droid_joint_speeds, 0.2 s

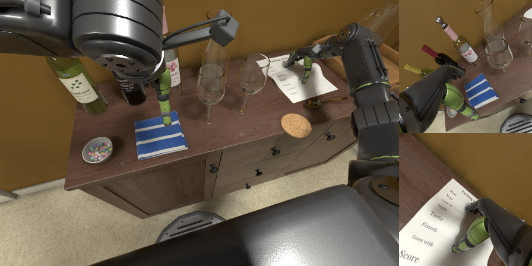R joints 49 54 -17 50 65 -66 -29, 568 -578 13, 2 -1 -100, 100 7 2, 96, tips 15 -11 123, 21 99 126, 4 102 125, -12 102 121, -27 99 105. L joints 119 16 -88 121 83 -94 105, 361 -17 210, 0 0 -100, -100 0 0, 96, tips 15 12 123, 21 -106 124, 4 -106 125, -13 -107 122, -28 -104 102. Torso joints 317. Camera 89 -21 473, 53 -15 -83, -28 -96 0

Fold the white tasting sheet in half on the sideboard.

[0.00, 0.00, 0.00, 0.00, 0.00, 0.00, 0.00, 0.18, -0.001, 0.058, 0.008, -0.001, -0.022, 0.008, 0.000, -0.005, 0.002, 0.000, -0.005, 0.000, 0.001, -0.008, 0.003, 0.00, 0.00, 0.00, 0.00, 0.00, 0.00, 0.00, 0.00, 0.000, 0.000, 0.000, 0.000, 0.000, 0.000, 0.000, 0.000, 0.000, 0.000, 0.000, 0.000, 0.000, 0.000, 0.000, 0.000]
